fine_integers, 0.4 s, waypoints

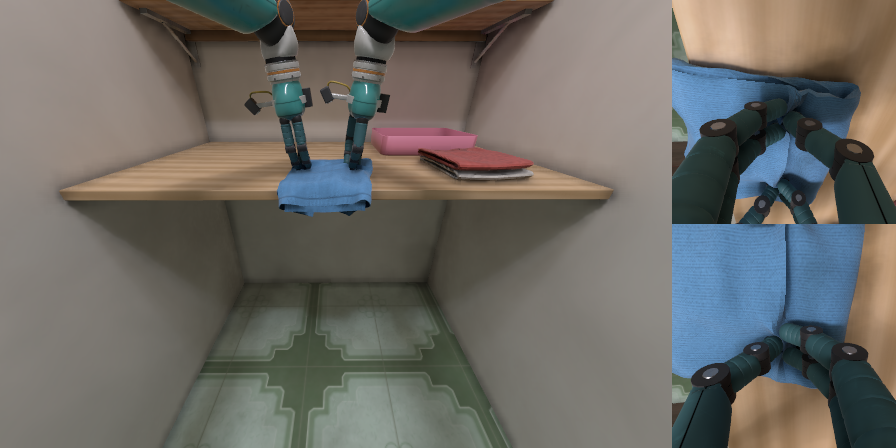R 694 -16 839, 10 14 -98, 99 4 11, 0, tips 0 -10 147, 12 4 148, -12 6 148. L 690 93 839, 11 -13 -99, 99 4 10, 0, tips 0 8 147, 12 -6 149, -12 -6 148. Base. Head 2 28. Camera 189 3 952, 88 3 -47, 3 -100 0
69446,-1619,83944,-21473,-22449,-2704,0,0,-962,14687,1151,445,14789,-1152,573,14795,68986,9302,83931,20711,21351,-231,0,0,824,14724,1152,-556,14859,-1152,-568,14782,0,0,0,344,4886

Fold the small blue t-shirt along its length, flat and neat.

69610,-1687,84874,-21485,-22440,-2694,0,0,901,13855,1152,-870,14179,-1152,-530,14231,69258,9366,84979,20702,21354,-232,0,0,-962,13781,1151,927,14111,-1151,684,14149,22,1,0,330,4888
